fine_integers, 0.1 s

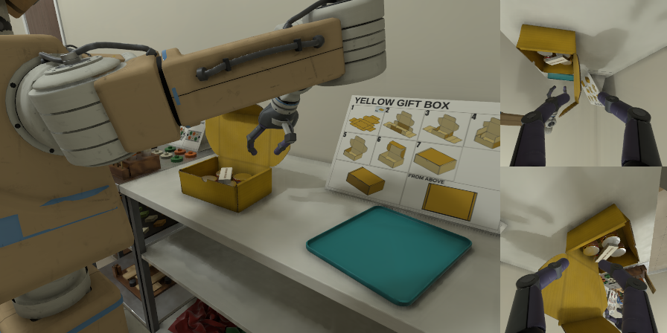R 493 -147 955, 23 50 -83, -83 54 10, 46, tips 0 -31 146, 0 31 147. L 563 216 1015, 15 -85 -51, 98 21 -6, 43, tips 0 30 146, 0 -30 147. Base. Camera -102 -608 1178, 71 62 -33, 65 -76 -3
49265,-14731,95529,-12252,23372,4912,4585,0,-3131,14643,0,3114,14691,56332,21553,101455,13727,17594,-8513,4307,0,3013,14611,0,-2954,14690,0,0,0

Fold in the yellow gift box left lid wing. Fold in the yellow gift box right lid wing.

51204,-18455,97225,-12987,21641,6302,4208,0,-2984,14593,0,2938,14641,56330,21481,101463,13726,17595,-8515,4294,0,3026,14610,0,-2976,14689,2,-3,-2
